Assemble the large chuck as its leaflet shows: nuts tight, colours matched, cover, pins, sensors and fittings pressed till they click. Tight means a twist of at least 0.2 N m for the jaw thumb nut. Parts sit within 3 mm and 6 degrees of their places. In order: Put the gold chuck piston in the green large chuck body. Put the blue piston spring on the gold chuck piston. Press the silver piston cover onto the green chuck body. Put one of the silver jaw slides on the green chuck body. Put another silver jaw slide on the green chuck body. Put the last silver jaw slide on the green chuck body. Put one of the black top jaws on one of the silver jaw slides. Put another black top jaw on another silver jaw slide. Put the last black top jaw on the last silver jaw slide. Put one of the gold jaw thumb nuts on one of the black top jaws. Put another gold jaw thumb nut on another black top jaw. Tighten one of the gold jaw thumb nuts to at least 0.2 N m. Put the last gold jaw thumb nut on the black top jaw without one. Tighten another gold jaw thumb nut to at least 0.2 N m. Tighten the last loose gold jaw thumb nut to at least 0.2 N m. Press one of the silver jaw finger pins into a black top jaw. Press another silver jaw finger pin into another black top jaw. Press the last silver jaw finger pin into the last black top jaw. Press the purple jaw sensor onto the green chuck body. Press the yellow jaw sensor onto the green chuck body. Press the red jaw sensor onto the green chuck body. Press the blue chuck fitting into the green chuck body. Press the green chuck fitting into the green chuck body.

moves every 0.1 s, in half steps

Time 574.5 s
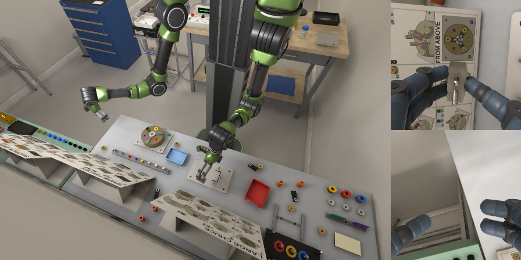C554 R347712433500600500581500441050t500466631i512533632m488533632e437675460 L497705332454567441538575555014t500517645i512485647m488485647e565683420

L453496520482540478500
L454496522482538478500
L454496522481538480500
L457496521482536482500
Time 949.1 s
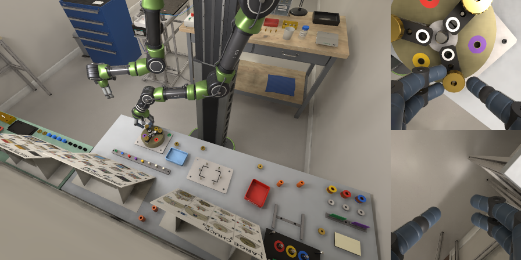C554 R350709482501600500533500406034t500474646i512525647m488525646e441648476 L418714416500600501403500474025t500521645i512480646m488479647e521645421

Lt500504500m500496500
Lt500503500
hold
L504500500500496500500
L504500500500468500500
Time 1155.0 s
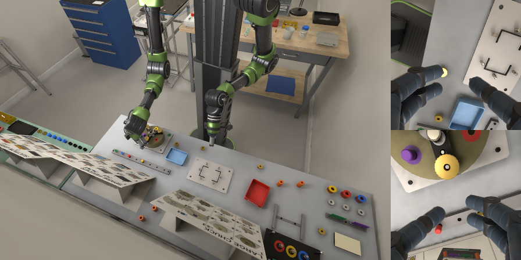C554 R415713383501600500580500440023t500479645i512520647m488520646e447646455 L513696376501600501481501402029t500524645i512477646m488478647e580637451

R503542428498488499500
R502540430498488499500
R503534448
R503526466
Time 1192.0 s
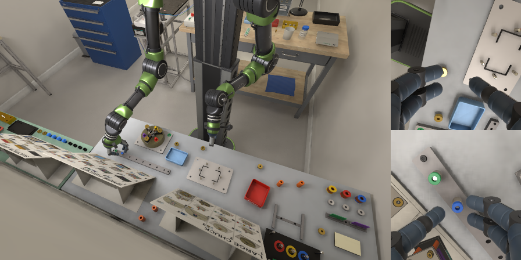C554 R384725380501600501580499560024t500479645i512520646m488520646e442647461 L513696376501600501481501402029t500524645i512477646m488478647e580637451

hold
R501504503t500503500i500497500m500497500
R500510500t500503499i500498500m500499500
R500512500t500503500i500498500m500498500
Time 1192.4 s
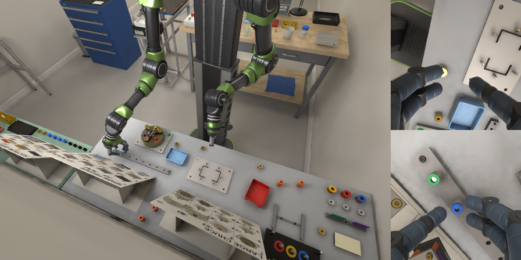C554 R384726380501600501580499560020t500481645i512518646m488518646e441647461 L513696376501600501481501402029t500524645i512477646m488478647e580637451

R500514500t500502500i500499500
R499512502t500505499i500496499m500496499
R501512503t500501500i500499500m500499500
R501508503t500499500
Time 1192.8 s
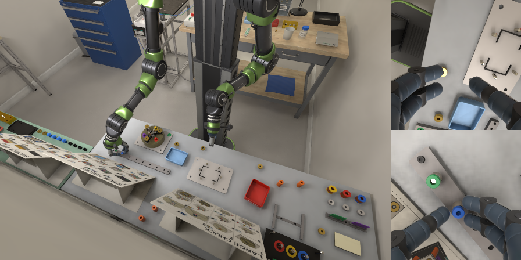C554 R384728380501600501580499560015t500484645i512516646m488516646e441646460 L513696376501600501481501402029t500524645i512477646m488478647e580637451

R501504503m500501501
hold
hold
Rt500503500i500497500m500496500
Rt500504500i500496500m500495500
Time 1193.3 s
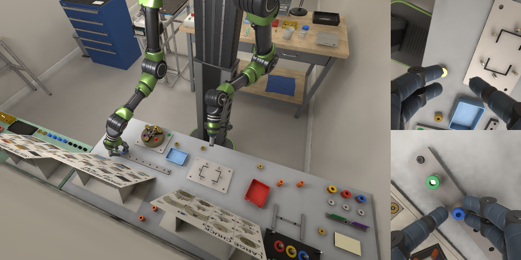C554 R384729380501600500580499560015t500484645i512515646m488516647e441646460 L513696376501600501481501402029t500524645i512477646m488478647e580637451

Rt500504500i500496500m500495500
Rt500504500i500496500m500495500
Rt500504500i500496500m500495500
Rt500504500i500496500m500494499
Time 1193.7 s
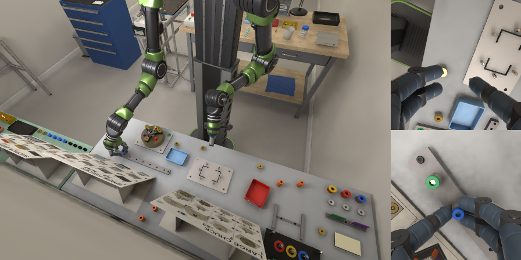C554 R384729380501600500580499560006t500488645i512511646m488511647e441646460 L513696376501600501481501402029t500524645i512477646m488478647e580637451

Rt500499500i500496500m500499499
Rt500499500i500495500
Rt500502499i500499499m500498499
Rt500505498m500496499
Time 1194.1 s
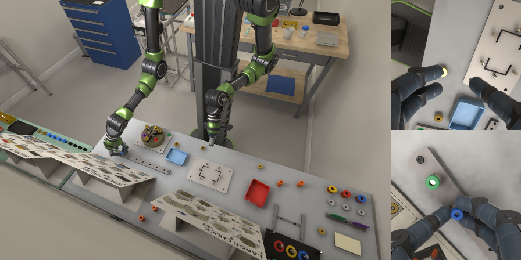C554 R384729380501600501580499560005t500487645i512508646m488510646e441646460 L513696376501600501481501402029t500524645i512477646m488478647e580637451

hold
Rt500504499
Ri500498499
R502496501
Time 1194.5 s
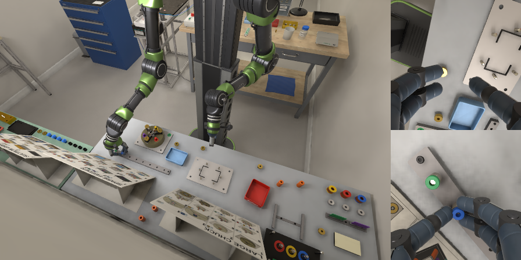C554 R384729380501600501580499560004t500489645i512509646m488510647e441646460 L513696376501600501481501402029t500524645i512477646m488478647e580637451

R502490501
R502484501
R500482500
R499478502
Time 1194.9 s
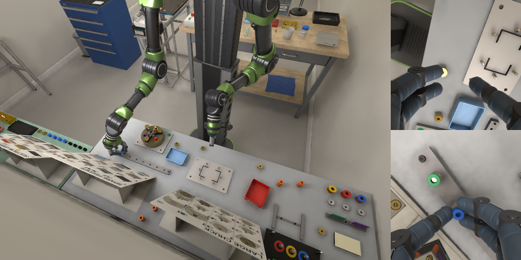C554 R384726379501600500580499560004t500489645i512509646m488510647e441647461 L513696376501600501481501402029t500524645i512477646m488478647e580637451

R501472503
R504468511
R513468524500498500500
R519472538
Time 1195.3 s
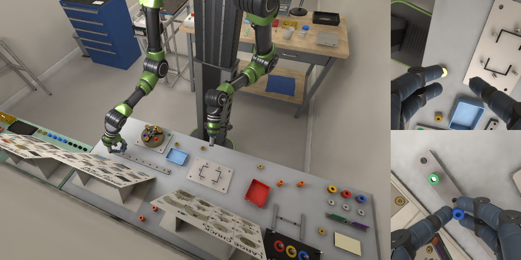C554 R385722382501600500579499561004t500489645i512509646m488510647e443647463 L513696376501600501481501402029t500524645i512477646m488478647e580637451

R522476546499496502500
R525480554
R527488564500496500500
R531494570500496500500
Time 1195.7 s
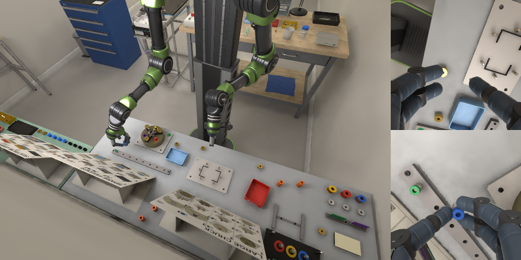C554 R389719391500600500578500562004t500489645i512509646m488510647e448648472 L513696376501600501481501402029t500524645i512477646m488478647e580637451

R535498576
R536498577500496500500
R536498577501496498500
R536498577501494498500
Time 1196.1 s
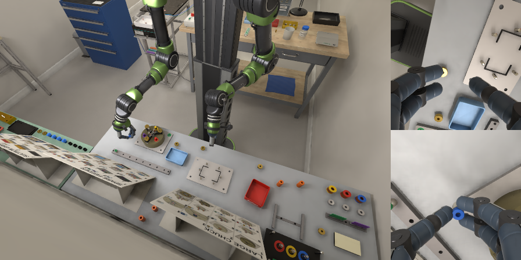C554 R395719403501600500577499564004t500489645i512509646m488510647e455648483 L513696376501600501481501402029t500524645i512477646m488478647e580637451

R535498576
R541500577502496501500
R548502576502496501500
R554504577
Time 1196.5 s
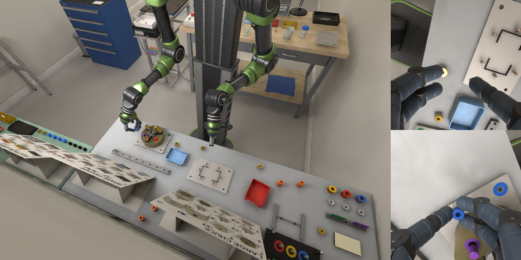C554 R401719416500600501575499566004t500489645i512509646m488510647e464647494 L513696376501600501481501402029t500524645i512477646m488478647e580637451

R558504574501496498500
R554508563
R544514543
R533522524
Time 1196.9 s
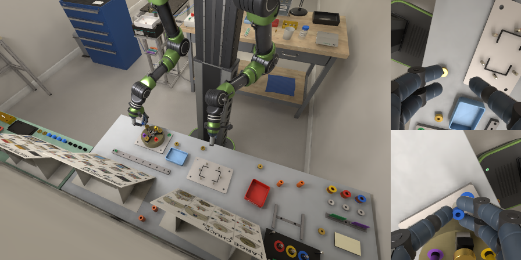C554 R410720425501600501574499567004t500489645i512509646m488510647e471643504 L513696376501600501481501402029t500524645i512477646m488478647e580637451

R527524513
R521520508
hold
R507506503
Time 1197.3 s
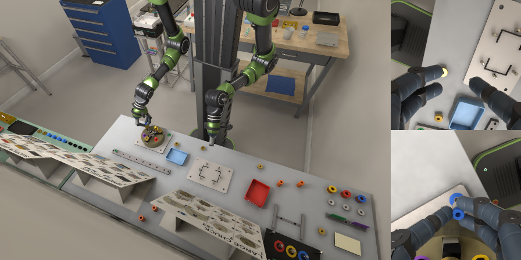C554 R413723427501600501574498567004t500489645i512509646m488510647e471642507 L513696376501600501481501402029t500524645i512477646m488478647e580637451

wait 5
R498500499
hold
hold
hold
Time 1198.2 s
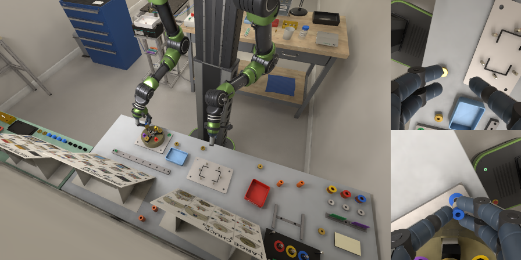C554 R413724427501600501574498567004t500489645i512509646m488510647e471642507 L513696376501600501481501402029t500524645i512477646m488478647e580637451

R500504500
R501510498
R502514496
R502514496
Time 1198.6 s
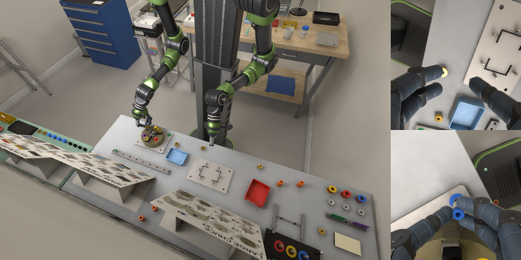C554 R413725426501600501574498567004t500489645i512509646m488510647e470642506 L513696376501600501481501402029t500524645i512477646m488478647e580637451

R501512498
R500510500
R500508500
hold
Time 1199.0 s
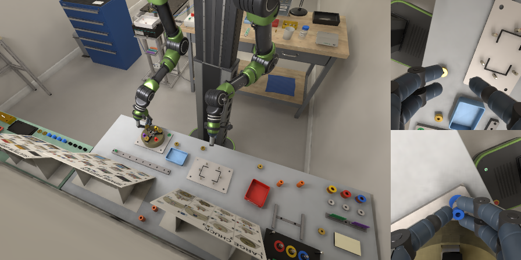C554 R413727426501600501574498567004t500489645i512509646m488510647e470643506 L513696376501600501481501402029t500524645i512477646m488478647e580637451

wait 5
R502500501
R502502501
R502504501
hold
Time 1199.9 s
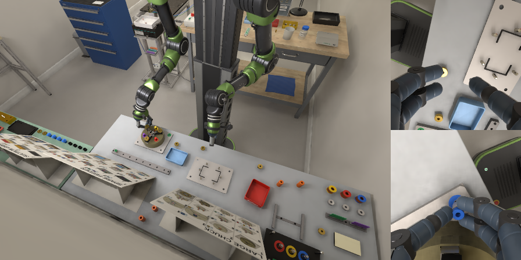C554 R413727426501600501574498567004t500489645i512509646m488510647e470643506 L513696376501600501481501402029t500524645i512477646m488478647e580637451

R500504500
hold
R499504502
hold
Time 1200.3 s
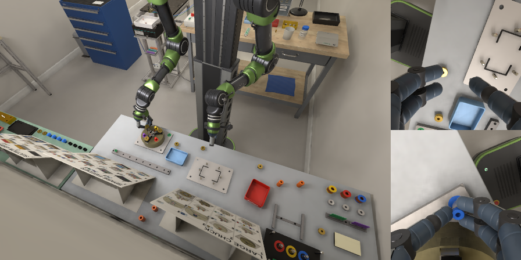C554 R413728426501600501574498567003t500489645i512509646m488510647e470643506 L513696376501600501481501402029t500524645i512477646m488478647e580637451

R500502500i500499500
R500504500
hold
hold
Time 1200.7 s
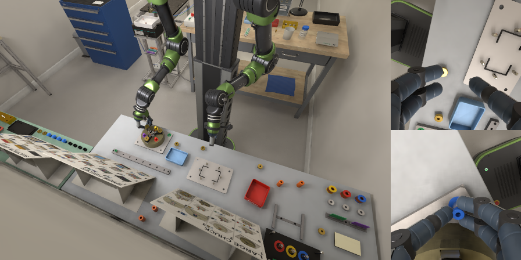C554 R413729426501600501574498567004t500489645i512510646m488510647e470643505 L513696376501600501481501402029t500524645i512477646m488478647e580637451

hold
hold
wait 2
Rt500502500i500499500m500498500
Rt500501500i500499500m500499500
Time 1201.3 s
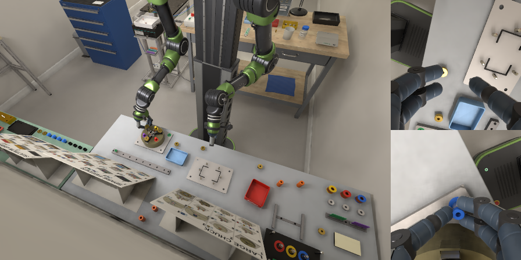C554 R413729426501600501574498567004t500489646i512510646m488510647e470643505 L513696376501600501481501402029t500524645i512477646m488478647e580637451

Rt500498500i500502500m500501500
Rt500497500i500503500m500503500
Ri500503500
hold
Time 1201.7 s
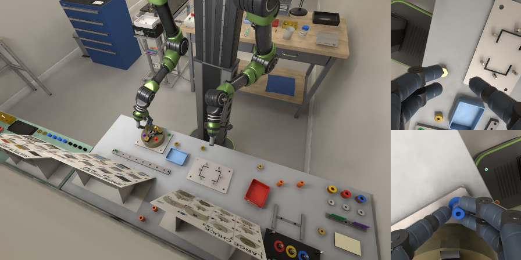C554 R413729426501600501574498567009t500486646i512512646m488513647e470643505 L513696376501600501481501402029t500524645i512477646m488478647e580637451

R500500500m500502500
Rt500499500i500501500m500501499
R500498500
R500496500i500501500
R500490500t500499500i500502500m500501500
R500486500t500499500
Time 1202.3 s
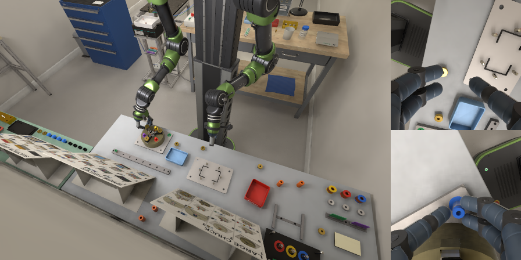C554 R413728426501600501574498567012t500485646i512514647m488514646e470643505 L513696376501600501481501402029t500524645i512477646m488478647e580637451

R500482500m500501500
R500480500
R502482501
hold
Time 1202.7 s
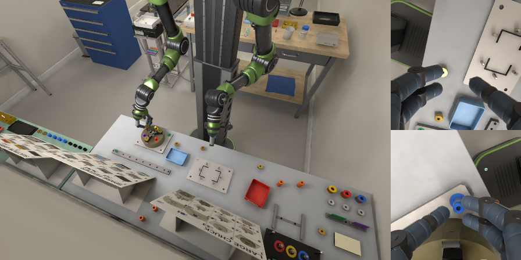C554 R413725426501600501574498567013t500484646i512515647m488515646e470642506 L513696376501600501481501402029t500524645i512477646m488478647e580637451

hold
hold
hold
R501500503t500506500i500495500m500495500
R503502504
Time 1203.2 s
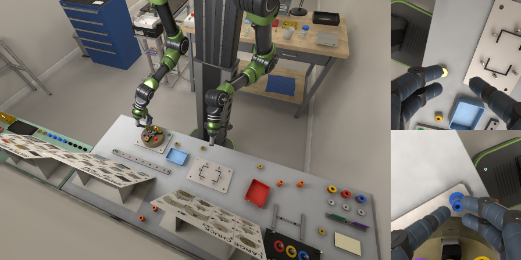C554 R413725426501600501574498567009t500487646i512513647m488513647e470642507 L513696376501600501481501402029t500524645i512477646m488478647e580637451

R504502506t500506500i500495500
R505502507t500506500i500495500m500495500
Rt500505500i500495500m500495500
Ri500495500m500495500
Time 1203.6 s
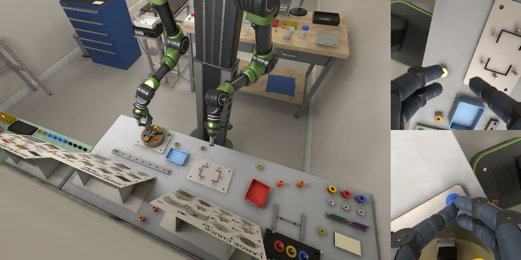C554 R414725427501600501574498567000t500494646i512507647m488507647e471642507 L513696376501600501481501402029t500524645i512477646m488478647e580637451

Rt500503499i500498499m500499499
Rt500506497i500496498m500496498
Rt500509496i500494497m500494497
Rt500508496i500494498
Ri500494498
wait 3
R500502500
R500504500
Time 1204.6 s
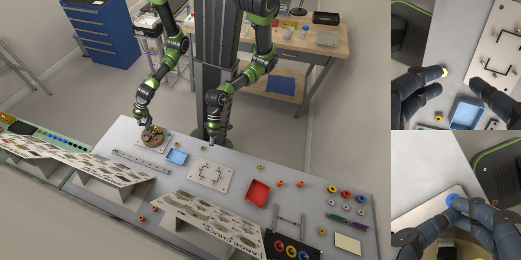C554 R414725427501600501574498567000t500497644i512505646m488505646e471642507 L513696376501600501481501402029t500524645i512477646m488478647e580637451

hold
R502504501
R502504501
hold
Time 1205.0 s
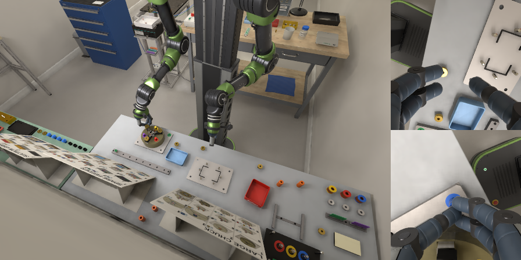C554 R414726427501600501574498567000t500498644i512505646m488505646e470642507 L513696376501600501481501402029t500524645i512477646m488478647e580637451

R499504502
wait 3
R500504500
R500508500
R500512500
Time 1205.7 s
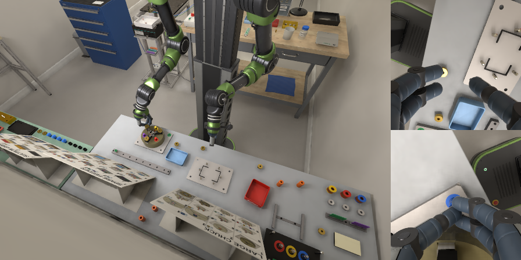C554 R414726427501600501574499567000t500498644i512505646m488505646e470642507 L513696376501600501481501402029t500524645i512477646m488478647e580637451

hold
R501512503500500500500
R501514503
hold
Rt500504499
hold
hold
R503514504
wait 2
Rt500504499
hold
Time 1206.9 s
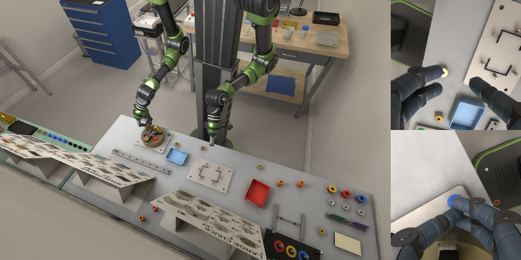C554 R414726427500600500574499567000t500500642i512505646m488505646e470642507 L513696377501600501481501402029t500524645i512477646m488478647e580637451

hold
R502496501
R501488503
R490476502500502500500t500501500i500498499m500498499
R479466499499504502500t500496501i500502500m500501500
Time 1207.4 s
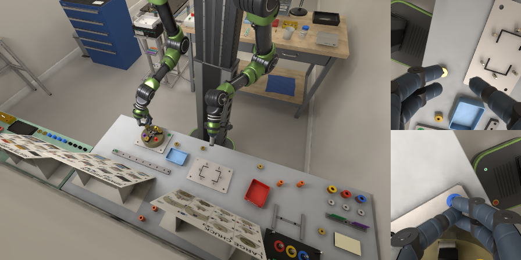C554 R414725427501600501574499567000t500498644i512505646m488505646e471642507 L513696376501600501481501402029t500524645i512477646m488478647e580637451

R465470485500506500500t500484501i500513500m500512501
R454480471500506500500t500482501i500513500m500514501
R447488462500506500500i500512501
R446492456500506500500
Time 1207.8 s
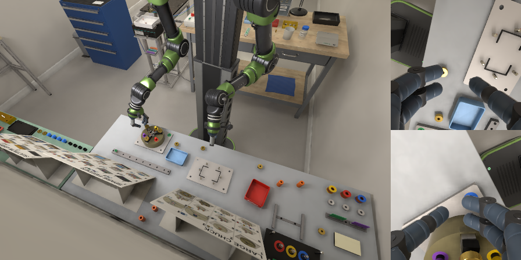C554 R407721423501600501576499565018t500482645i512517646m488517647e469644502 L513696376501600501481501402029t500524645i512477646m488478647e580637451

R444492455500506500500i500503500m500503500
R444492455500506500500
R444496449500506500500
R446500441500506500500
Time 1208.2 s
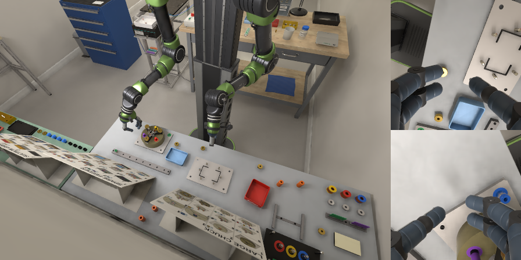C554 R398720416501600501579499562023t500479645i512519646m488520647e463647493 L513696376501600501481501402029t500524645i512477646m488478647e580637451

R447502435499506502500
R448502433499506502500
R448504433499506502500
R449504431500506500500
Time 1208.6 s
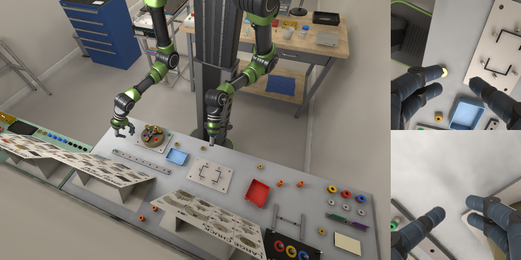C554 R389720404501600500581499559023t500479645i512520646m488520647e455649482 L513696376501600501481501402029t500524645i512477646m488478647e580637451

R449504431500506500500
R450502432500506500500
R448502433500506500500
R449504436499506502500
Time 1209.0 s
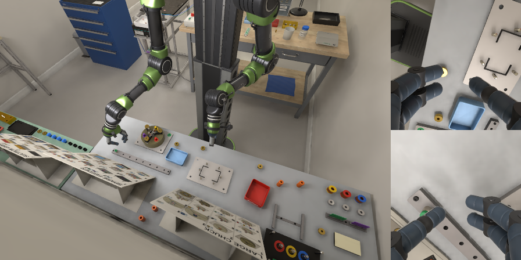C554 R380721393501600501583499556023t500479645i512520646m488520647e446648470 L513696376501600501481501402029t500524645i512477646m488478647e580637451

R460508450
R473512467
R485514480
R489514486
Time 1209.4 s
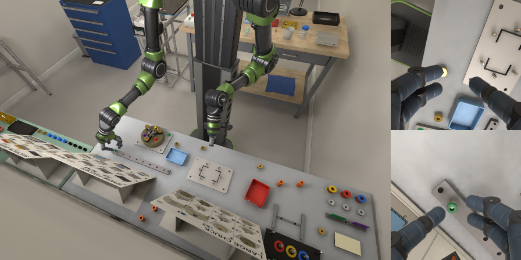C554 R374723386500600501584499555023t500479645i512520646m488520647e440647462 L513696376501600501481501402029t500524645i512477646m488478647e580637451

hold
R495504496
hold
hold
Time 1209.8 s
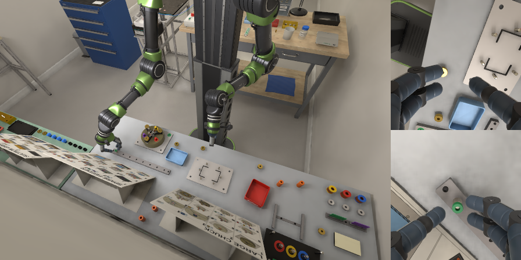C554 R373725384500600501584500555023t500479645i512520646m488520647e438646460 L513696376501600501481501402029t500524645i512477646m488478647e580637451

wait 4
R503498504
hold
hold
hold
R502504501t500503500i500497500m500497500
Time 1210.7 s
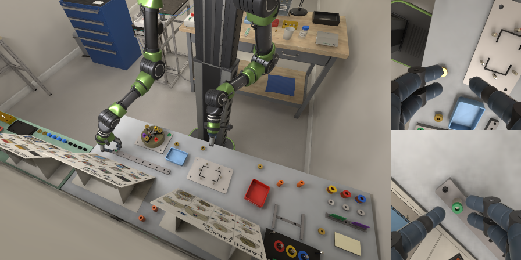C554 R374724384500600501584500555023t500479645i512520646m488520647e439646461 L513696376501600501481501402029t500524645i512477646m488478647e580637451

R502508501t500503499i500498499m500497499
R502512501t500502500i500498500m500497500
R502512501t500502500i500499500m500498500
R502512501t500500501
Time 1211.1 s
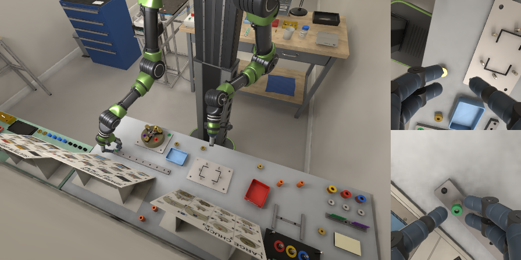C554 R374726384500600501584499555018t500482645i512517646m488517646e438646460 L513696376501600501481501402029t500524645i512477646m488478647e580637451

R500512500t500502500i500498500m500498500
Rt500499500i500500501m500501500
Rm500501500
Rt500499500m500501500
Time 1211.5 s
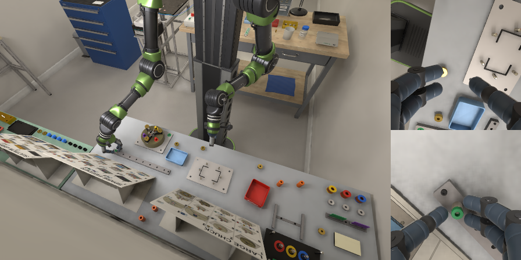C554 R374728384500600500584500555018t500482645i512517647m488517647e438646459 L513696376501600501481501402029t500524645i512477646m488478647e580637451

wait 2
R501500503t500501500i500498499m500499500
Rt500503499i500496498m500497499
R501502503t500504500i500494499m500495500
Rt500504500i500496500
Rt500503501i500497501m500496501
Rt500504500i500496500m500495500
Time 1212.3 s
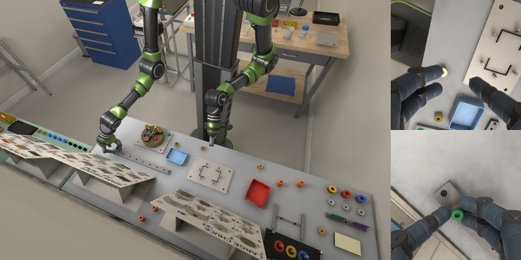C554 R374729384500600501584500555009t500486645i512512646m488512647e438646459 L513696376501600501481501402029t500524645i512477646m488478647e580637451

R502498501t500504500i500496500m500495500
Rt500500499i500495500m500499500
Rt500499500i500496500
Ri500495500m500500499
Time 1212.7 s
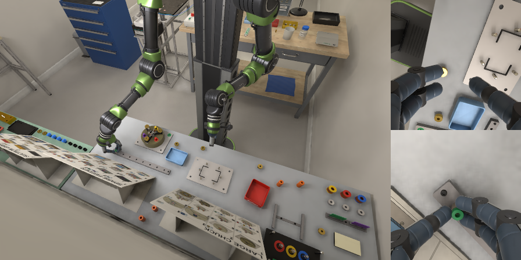C554 R374728384500600500584500555006t500487645i512508647m488511647e438646459 L513696376501600501481501402029t500524645i512477646m488478647e580637451

Rt500504499i500499499m500496498
Rt500505498i500501499
Rt500504499i500500499m500496499
hold
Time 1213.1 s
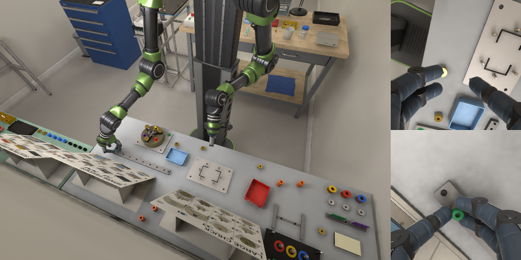C554 R374728384500600501584500555004t500488645i512508646m488510647e438646459 L513696376501600501481501402029t500524645i512477646m488478647e580637451

R501496503i500498499
R502490501
R500484500
R500482500
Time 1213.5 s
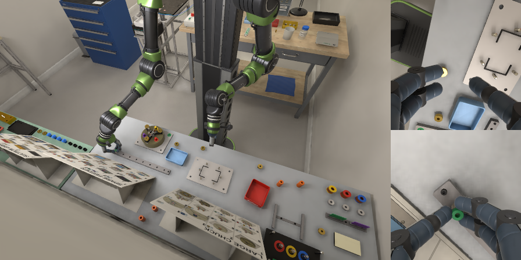C554 R374727384500600500584500555004t500488645i512507646m488510647e438646460 L513696376501600501481501402029t500524645i512477646m488478647e580637451

R501478503
R501472503
R509464504
R523460509
